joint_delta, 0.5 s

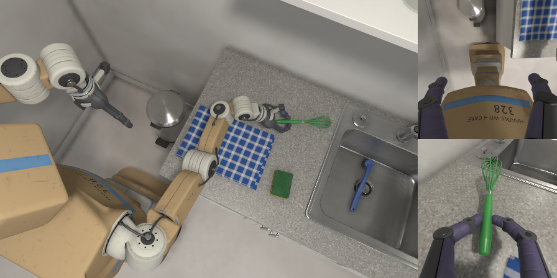R joints 60 5 -20 34 62 -53 100, 616 -512 957, 37 -73 -57, -89 -45 0, 10, tips 0 -15 145, 0 12 145. L joints 168 -14 -127 79 -20 82 -55, 284 -14 1244, 0 0 -100, 0 -100 0, 126, tips 0 75 146, 0 -74 147. Torso joints 510. Camera 142 -389 1956, 27 12 -96, 43 -90 1

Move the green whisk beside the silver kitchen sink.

R451566494673642427331490t500516493i500477488
